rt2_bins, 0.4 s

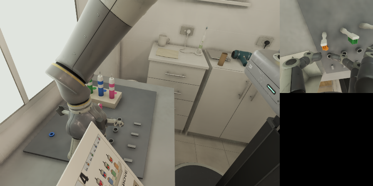R 592 155 53, -14 1 -99, -26 -96 3, 24, tips 0 -25 158, 30 123 159, 0 22 161, -30 124 157. Base. Camera 429 451 523, 9 -81 -58, -98 -18 10

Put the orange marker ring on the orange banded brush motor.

0 127 126 111 128 128 128 214 128 128 128 128 128 128 128 128 128 128 128 128 128 128 128
